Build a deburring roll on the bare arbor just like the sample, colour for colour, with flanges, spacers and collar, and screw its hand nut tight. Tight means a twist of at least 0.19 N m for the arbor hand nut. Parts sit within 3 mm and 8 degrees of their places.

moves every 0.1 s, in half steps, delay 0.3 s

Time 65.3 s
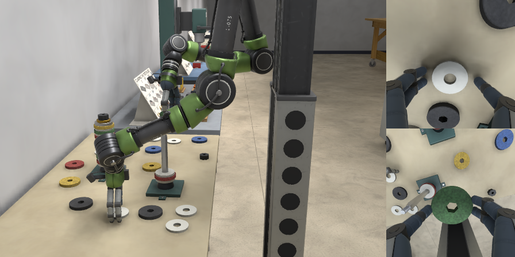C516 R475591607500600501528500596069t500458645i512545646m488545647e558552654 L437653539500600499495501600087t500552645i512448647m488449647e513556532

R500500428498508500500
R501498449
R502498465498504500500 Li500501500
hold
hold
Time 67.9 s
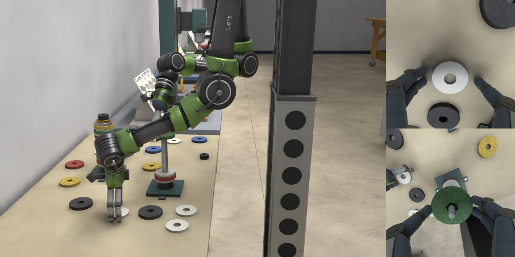C516 R471604581500600500538500592069t500458645i512545647m488544647e544555653 L437653539500600499495501600087t500552645i512449647m488448647e513556532

R502534502 Lt500485499i500513500m500512500
R502524502 Lt500486499i500513500m500513500
R502516502 Lt500493500m500508500
R502510502 Lt500498500i500506500
Lt500502500i500502500m500502500
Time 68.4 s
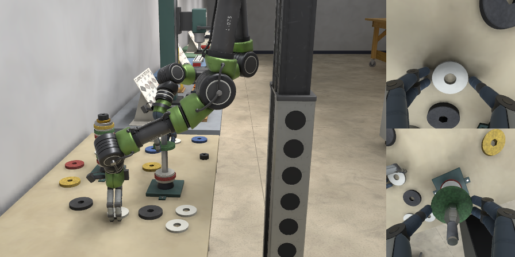C516 R471613581500600500538500592069t500458645i512545647m488544647e544555653 L437653539500600500495500600067t500540645i512456646m488457646e513556532

Lm500502500
hold
hold
Rt500506500i500496500m500496500
Rt500501500i500500501m500500501
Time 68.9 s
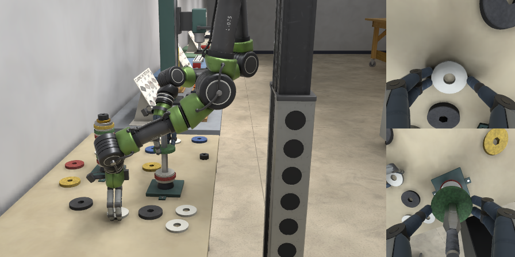C516 R471616581500600500538500592069t500458645i512544647m488544647e544555653 L437653539500600500495500600063t500539645i512459647m488459647e513556532

Rt500499500i500502500m500502500
Rt500497500i500503500m500503500
Rt500496500i500504500m500504500
Rt500490500i500507500m500507500
Rt500490500i500507500m500507500
R502500500
hold
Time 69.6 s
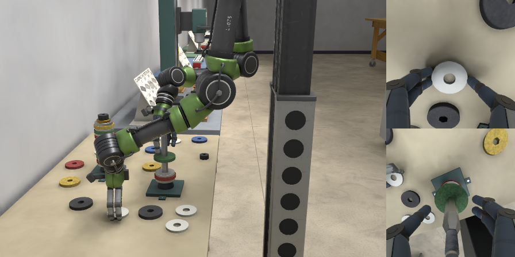C516 R471616582500600500538500592077t500454645i512548647m488548647e544555653 L437653539500600500495500600063t500539645i512459647m488459647e513556532

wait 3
Lt500496500i500503500m500504500
Lt500495500i500504500m500505500
hold
hold
R502490500 Li500505500
R502480500
R502460500
R502440502
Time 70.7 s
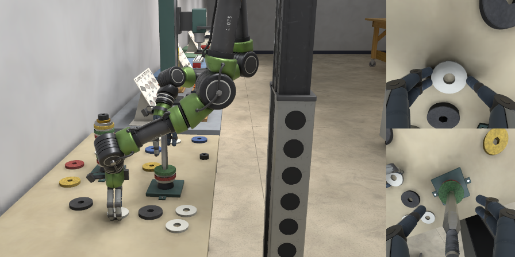C516 R471616581500600500538500592092t500445646i512554647m488554647e544555653 L437653539500600500495500600062t500538645i512459647m488459647e513556532

R502414502
R500394502
R494382508
R484386520502502500500
R463426545502504500500
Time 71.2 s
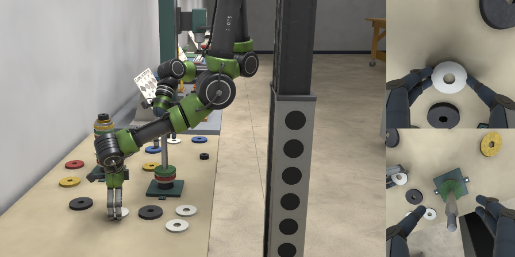C516 R471607581500600500538501592092t500445646i512554647m488554647e545555653 L437653539500600500495500600061t500538645i512459647m488459647e513556532

R442470569502506500500t500499500m500501500
R428502590500506500500
R425512601500506500500i500501500
R428514609500508500500
R435514613502508500500t500499500m500501500
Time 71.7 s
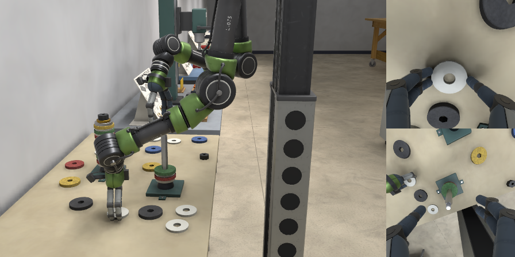C516 R466589587500600500540500592092t500445646i512554647m488554647e542556650 L437653539500600500495500600061t500538645i512460647m488459647e513556532

R443518618502508502500
R451522620502508502500
R460530622502508502500
R466538621502508500500i500501500
R474546621502506500500
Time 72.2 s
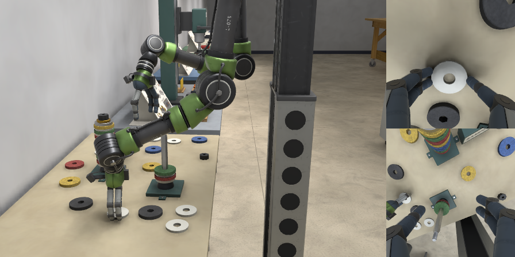C516 R452592608500600499544500590094t500444646i512555647m488555647e541556646 L437653539500600500495500600061t500538645i512460647m488459647e513556532

R480554619500506500500
R486560618500506502500
R491564615502508502500
R497568613502508502500
R502572610
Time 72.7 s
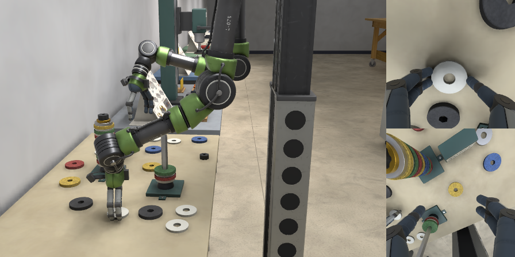C516 R444600633501600499549500587095t500443646i512555647m488555647e538556643 L437653539500600500495500600061t500538645i512460647m488459647e513556532

R510574608502506500500
R516576607502506500500
R522578604502506500500
R525580601502506502500
R528582596502506500500
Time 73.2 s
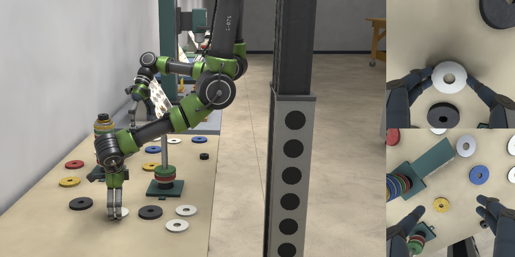C516 R444614656500600499552501585095t500443646i512555647m488555647e534556643 L437653539500600500495500600061t500538645i512460647m488459647e513556532

R528586588502506500500
R524588570 L504500501
R520590551 L504498501
R513586530 L504494501
R509578514 L504490499
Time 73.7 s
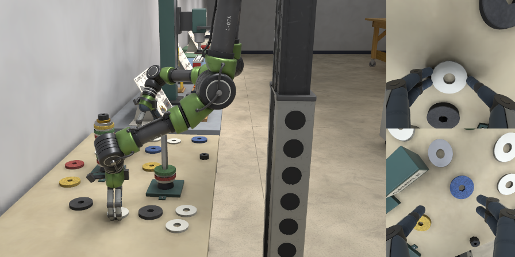C516 R448630676500600499556500583095t500443646i512555647m488555647e529556646 L437653539500600500495500600061t500538645i512460647m488459647e513556532

R505566505 L502484500
R502552502500502502500 L502480500
R502538500 L502478500
R502526500 L502476500
L502482500
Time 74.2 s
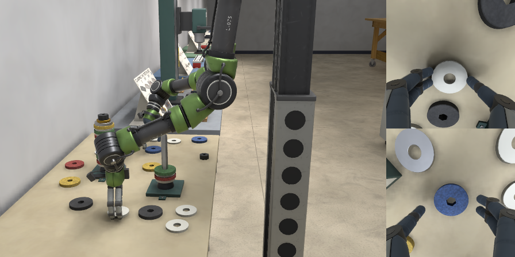C516 R450648683501600500557500582095t500443646i512555647m488555647e523555651 L437651539500600500495500600061t500538645i512460647m488460647e514556532

hold
Rm500501500
hold
Rm500501499
Ri500500499
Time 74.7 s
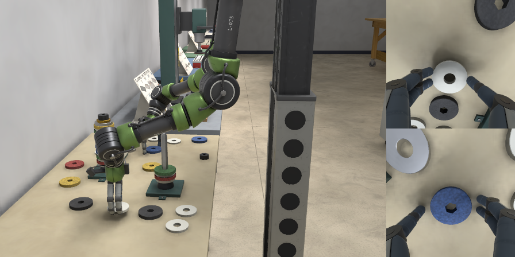C516 R450653683500600500558500582095t500443646i512556647m488555647e521555653 L437648539500600500495500600061t500538645i512460647m488460647e516556532

hold
L502498500
L502494500
Rm500500501 L502488500
R504500499500500500500i500500501 L502476500
L502464502
L506448507
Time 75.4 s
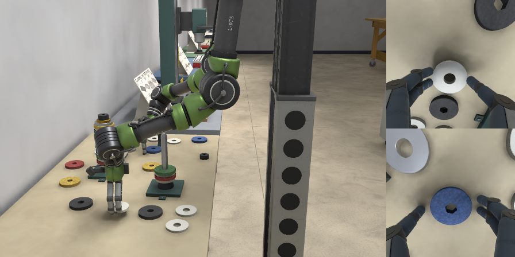C516 R450653683500600500558500582095t500443646i512556646m488556646e521555653 L437647539500600500495500600061t500538645i512460647m488460647e516556532

L507436513
L511420520500502500500
Rm500501500 L511410528500504500500
L516400535500504500500
L518392543500504500500
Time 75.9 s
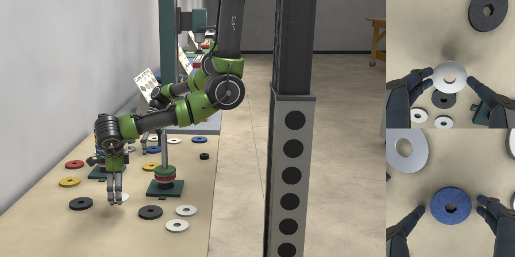C516 R450653683500600500557499582095t500443646i512556647m488556647e521555652 L438638540500600500495500600061t500538645i512460647m488460647e519556533

L523390546500506500500
L524388550
L528390551502506500500
L531392555502506500500
L538398559502508498500
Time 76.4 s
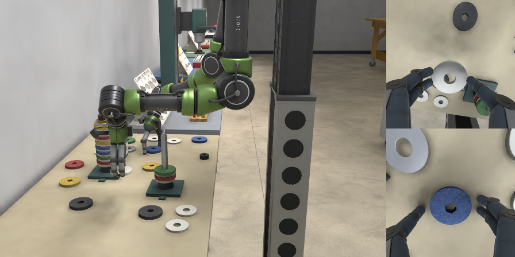C516 R450653683500600501557499582095t500443646i512556647m488556647e521555652 L441618548500600500498500600061t500538645i512460647m488460647e527556534

L543406564500508498500
L554422574500510500500
L565442580500510500500
Ri500500499 L576464583502512500500
L582480582502512500500
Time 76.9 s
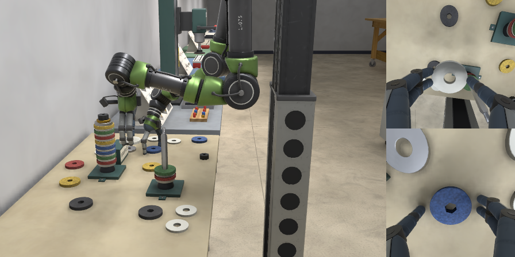C516 R450653683500600501557499582095t500443646i512556647m488556647e521555652 L447597560500600500503500600061t500538645i512460647m488460647e531556533

L582492574502512500500
L578496562502510500500
Ri500500501 L568498548502510500500
Rm500502499 L557500536t500496500i500504500m500505500
L540500524502506500500m500503500
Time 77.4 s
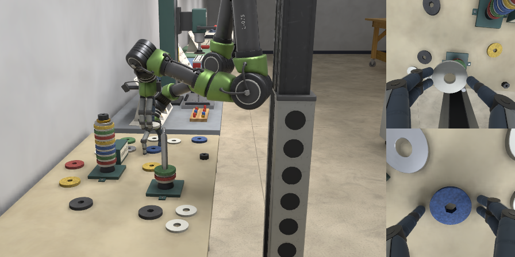C516 R450653683500600500557499582095t500443646i512556646m488556647e521555652 L462591576499600499511501599058t500537645i512462647m488462647e538555529

L528500516t500496500i500505500m500505500
Rm500499500 L516500509t500495500i500505500m500505500
Li500505500m500505500
Lt500496500i500505500m500505500
Lt500496500i500505500m500505500
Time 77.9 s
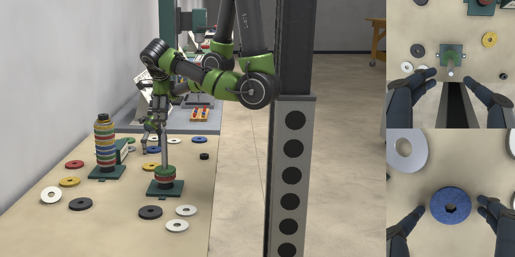C516 R450653683500600500558499582096t500443646i512556647m488557646e521555652 L471591582500600500515500599047t500531645i512467647m488467647e542554524

Lt500496500i500505500m500505500
Lt500496500i500505500m500505500
Lt500496500i500505500m500505500
Lt500496500i500505500m500505500
Lt500496500i500505500m500505500
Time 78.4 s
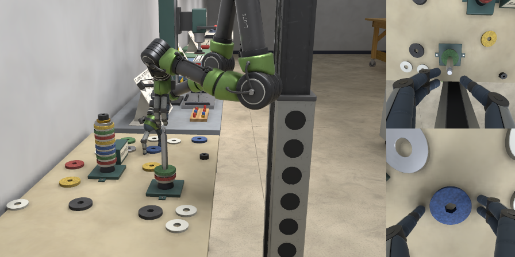C516 R450653683500600501558499582096t500443646i512556647m488556646e521555652 L472591583500600500515500599034t500525645i512474647m488474647e542554523

Ri500499500 Lt500496500i500505500m500505500
Lt500496500i500505500m500505500
Lt500496500i500505500m500505500
Lt500496500i500505500m500505500
Lt500496500i500505500m500505500
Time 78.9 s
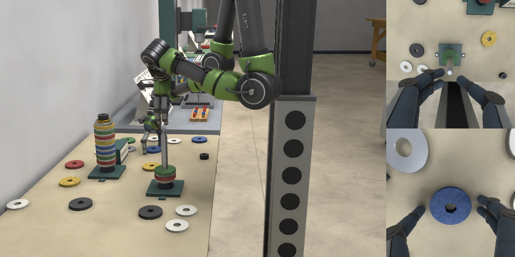C516 R450653683500600501558499582096t500443646i512556647m488556646e521555652 L472591583500600500515500599021t500519645i512481647m488482647e542554523

Lt500496500i500505500m500505500
Lt500496500i500505500m500505500
Lt500496500i500505500m500505500
Lt500496500i500505500m500505500
L502500498t500501501i500499500m500498500
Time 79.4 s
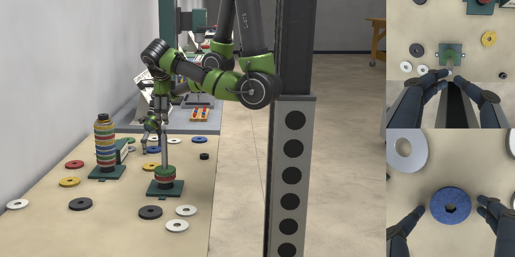C516 R450653683500600500558500582096t500443646i512556646m488556646e521555652 L472591583500600500515500599008t500513645i512488647m488489647e542554523

L500498490i500497500m500497500
L497498478t500504500i500494500m500494500
L490496457500498500500t500509500i500490500m500490500
L485494436500494500500t500503500i500496500m500496500
L478490413500492500500t500510500i500490500m500490500
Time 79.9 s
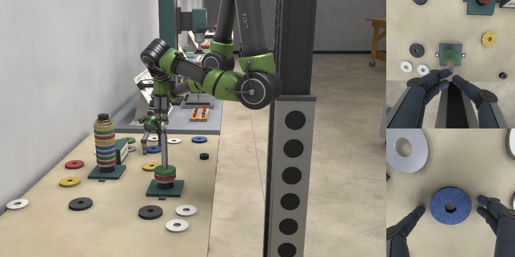C516 R450653683500600500558500582096t500443646i512556646m488556646e521555652 L472591582500600500516500599005t500512646i512490647m488490647e543554523

L476492395t500504500i500496500m500496500
L476510384t500511500i500489500m500489500
L484534385498504500500t500503500i500497500m500497500
L496568400498512500500t500510500i500490500m500490500
L510596420498520500500t500503500i500496500m500497500
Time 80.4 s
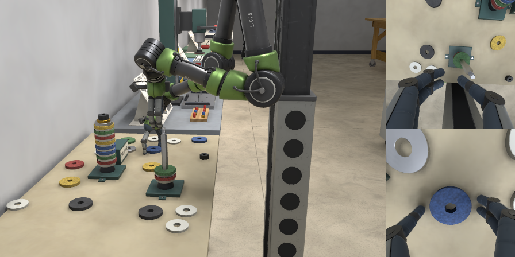C516 R450653683500600500558500582096t500443646i512556646m488556646e521555652 L468590567500600501512499599024t500521646i512480647m488480647e547553527

Ri500498501 L520614436498526500500t500511500i500489500m500489500
L531622448498532500500t500503500i500497500m500497500
L544620459498538500500t500510500i500490500m500490500
L557616471498542500500t500515500i500484500m500484500
L567606479500546500500t500516500i500484500m500483500
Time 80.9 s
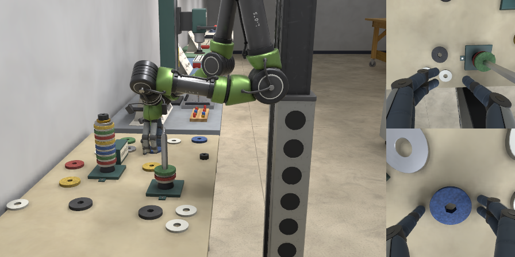C516 R450653683500600500558500582096t500443646i512556647m488556646e521555652 L467606549500600501523499597046t500532646i512469647m488469647e550553534

L573600486500548500500t500511499
L573592488500548500500m500495499
L567588489500546500500
L561580490500542500500
L554576492500536500500
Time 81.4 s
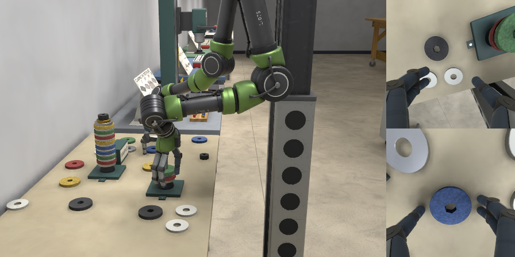C516 R450653683500600501558499582096t500443646i512556647m488556646e521555652 L479628544500600501551499586080t500549646i512453647m488452647e553552537

L540572495498526500500
L528566496498518500500
L516556496
Ri500498500 L509546496
L503534497500502500500
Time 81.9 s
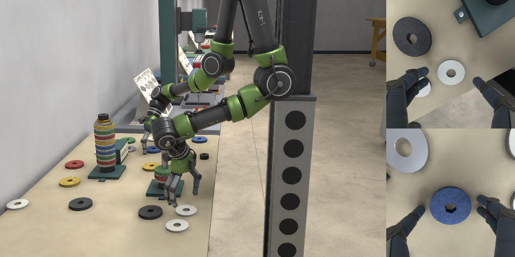C516 R451653683500600501558499582096t500443646i512556647m488556646e521555652 L490645542500600500571500571082t500550645i512452647m488451646e555551537

L502522500
L502512500
hold
Li500499500
hold
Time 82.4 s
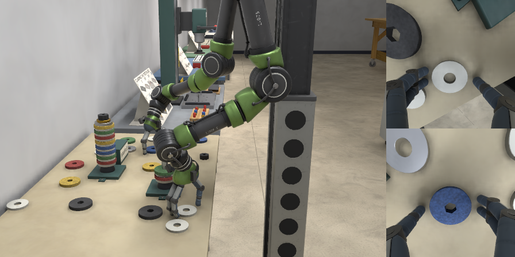C516 R451653683500600501558499582096t500443646i512556647m488556646e521555652 L491652541500600500573500568082t500550645i512452647m488451646e552552536

Li500499500
Ri500499500 Lt500499500i500501500m500501500
Lt500494500i500505500m500506500
hold
Lt500494500i500505500
Lt500494500i500506500m500505500
Lt500495500m500506500
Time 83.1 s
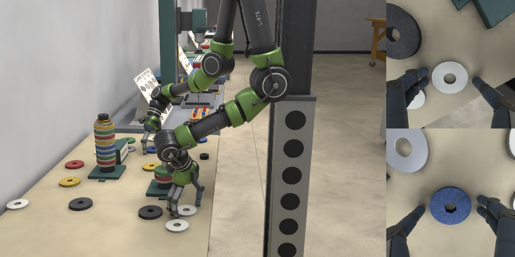C516 R451653683500600500557500582096t500443646i512556646m488556646e521555652 L491653541499600500573501568078t500548645i512453646m488453646e552552536

Lt500495500i500505500
Lt500495500i500505500m500505500
Lt500495500i500505500m500505500
Lt500495500i500505500m500505500
Ri500498501 Lt500500501i500505500m500500501
Lt500497500i500502500m500502500
L502500500t500492499i500506500m500506500
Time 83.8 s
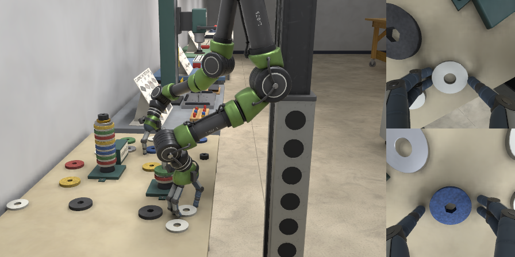C516 R451653683500600500557500582096t500443646i512556646m488556646e521555652 L491653541500600500573500568062t500539645i512460646m488460646e551552536

L502498500t500486497i500509499m500510499
L502496498502500498500t500486498i500510499m500511499
L502496498503500497500t500486498i500512499m500512499
L499494496505500495500
L497494497507500494500
L497494497507500494500
L497494497507500494500
Ri500498500 L499494496505500493500t500489498i500510499m500510499
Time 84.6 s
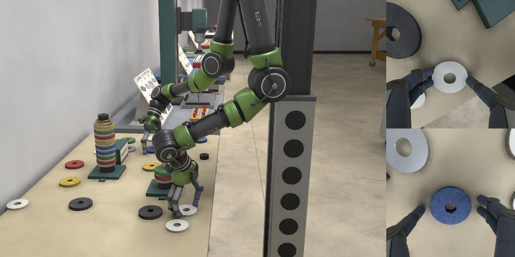C516 R451653683500600501557499582096t500443646i512556647m488556646e521555652 L491652541502600502573497568059t500537645i512461646m488461647e551552537

L499494496505500495500
L500496498t500489498i500508499m500509499
L500496498t500488498i500509499
L500496500
hold
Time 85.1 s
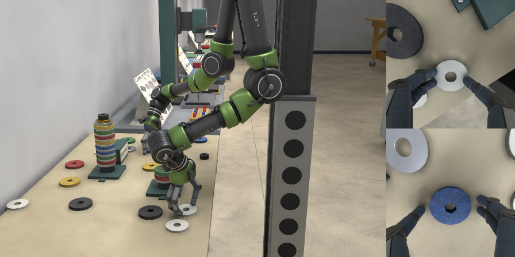C516 R451653683500600501557499582096t500443646i512556647m488556646e521555652 L490651541506600506573492568047t500531645i512468646m488467646e548553538

hold
hold
L502498500498500500500
L502496500497500503500
L502494500493500506500
L502492500494500508500
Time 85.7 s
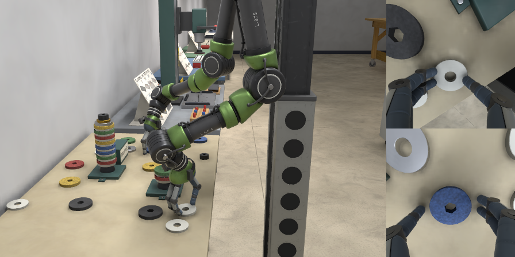C516 R451653683500600500557499582096t500443646i512556646m488556646e521555652 L490650541506600506573491568046t500531645i512467647m488467647e548553538

L504492499494500508500
L502490500
L502492500
L500492500
hold
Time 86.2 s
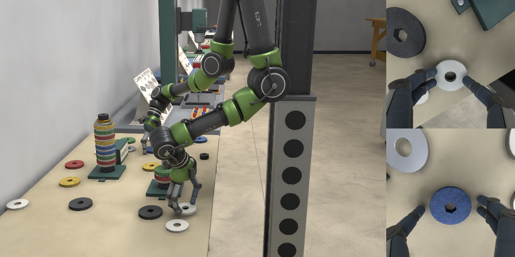C516 R451653683500600500557500582096t500443646i512556646m488556646e521555652 L490649541502600502573497568046t500531645i512467647m488467647e550552537

Ri500498501
hold
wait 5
Ri500498500
hold
hold
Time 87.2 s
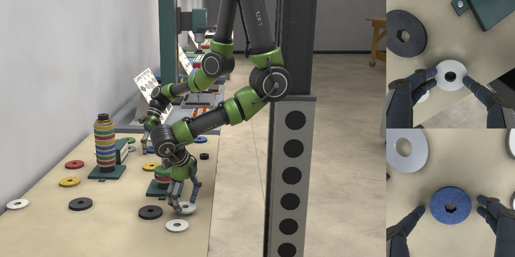C516 R451653683500600501557499582096t500443646i512556647m488556646e521555652 L490648541502600502573498568046t500531645i512467647m488467647e552552537

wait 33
L502496500
L502490500498498500500
L500480500
Ri500497501 L498468500498496500500
L492458502500492502500
L484450504500486502500
L469442507500478500500
L457434510500470500500
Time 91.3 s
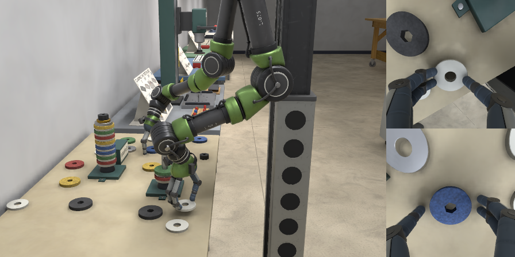C516 R451653683500600500558499582096t500443646i512556647m488556646e521555652 L490645541501600501573498569046t500531645i512467647m488467647e553552537

L447428510500466500500
Ri500498500 L441424511500462500500
L439420510500460500500
L439418512502458500500
L443416513502460500500
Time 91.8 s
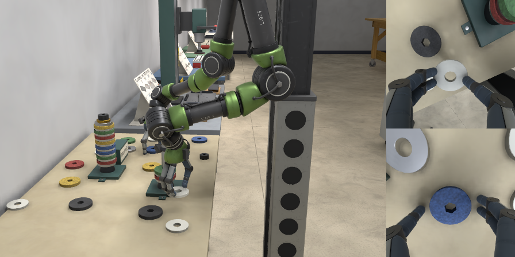C516 R451653683500600501557499582096t500443646i512556647m488556646e521555652 L484634542501600501561499579046t500530645i512467647m488467647e554551537

L449414518500460500500
L456410522500464500500
L467406526500468500500
L476404530500472502500
L484404537500476502500
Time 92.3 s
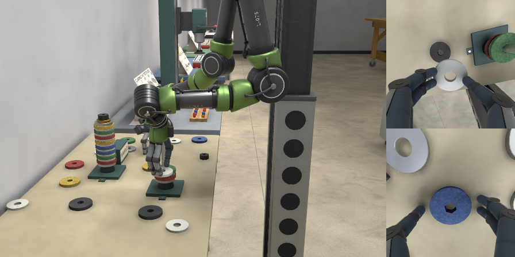C516 R451653683500600501558499582096t500443646i512556647m488556646e521555652 L471617545501600501537499593046t500530645i512467647m488467647e550553536

L491408543502478500500
L495414552502480500500
L503432567502484500500
L512450581
L520472590
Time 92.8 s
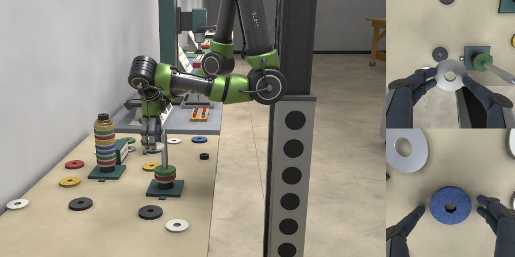C516 R451653683500600500558499582096t500443646i512556647m488556646e521555652 L466598551500600501517499598046t500530645i512467647m488467647e548553534

L525488593
L526498588502502502500
L524502579
L521502565502504500500
L516502552
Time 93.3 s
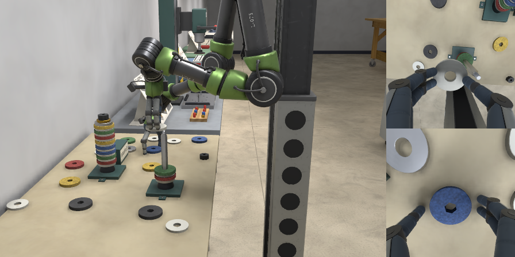C516 R451653683500600500558499582096t500443646i512556647m488556646e521555652 L468589567500600501510499599046t500530645i512467647m488467647e547553528

L512502536
L510500524
L507500513
hold
hold
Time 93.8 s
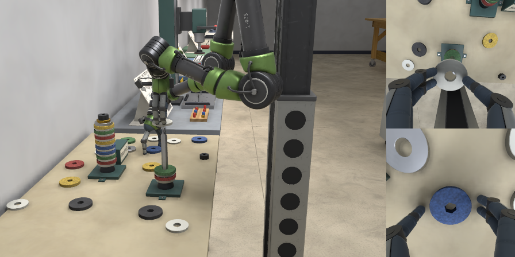C516 R451653683500600500558499582096t500443646i512556647m488556646e521555652 L471589580500600501512499599046t500530645i512467647m488467647e543554524

hold
L502502500
L502508500
L502514500
L502520500
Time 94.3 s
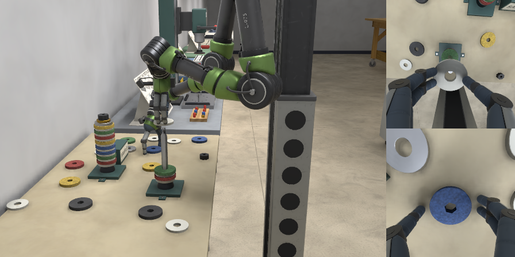C516 R451653683500600500558499582096t500443646i512556647m488556646e521555652 L472589582501600502512498599046t500530645i512467647m488467647e543554523

L502522498
L502526498
L502526498
L502526500
L504526499
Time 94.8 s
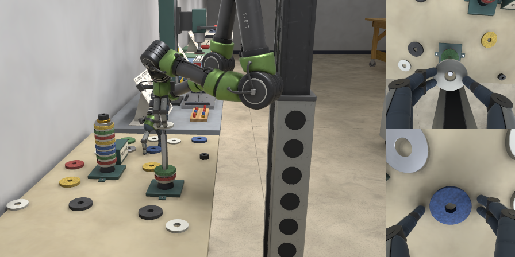C516 R451653683500600500558499582096t500443646i512556647m488556646e521555652 L472593582501600502512498599046t500530645i512467647m488467647e543554523

L504526499
L502526500
L502528500
L502536500500500502500
L502544500
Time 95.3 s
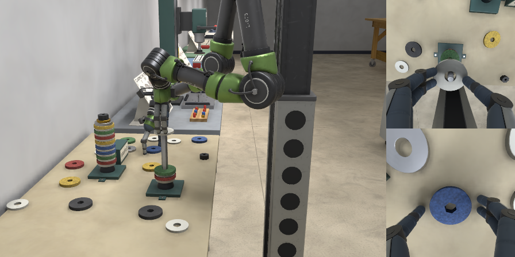C516 R451653683500600500558499582096t500443646i512556647m488556646e521555652 L472598582501600502512498599046t500530645i512467647m488467647e544553523

L502552500
L502554500
L502550500
Ri500498501 L502546498
L502534498
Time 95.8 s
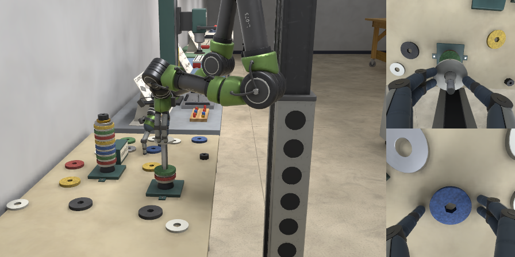C516 R451653683500600500558499582096t500443646i512556647m488556646e521555652 L472606582500600502512498599046t500530645i512467647m488467647e545553522

L502524500
L502516500
L502510500
L502506500
hold
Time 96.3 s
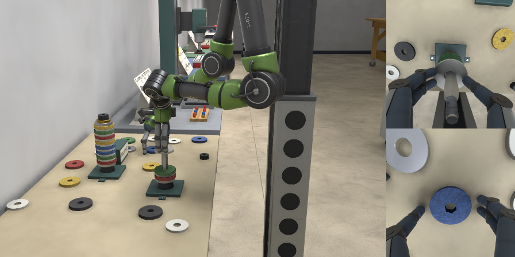C516 R451653683500600501558499582096t500443646i512556647m488556646e521555652 L472614582500600502512498599046t500530645i512467647m488467647e545553522

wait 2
Lt500492498i500507498m500508498
Lt500503500i500498500m500498500
Ri500498500 Lt500516501i500487500m500487500
Lt500520501i500483500m500483500
Lt500517500i500485500
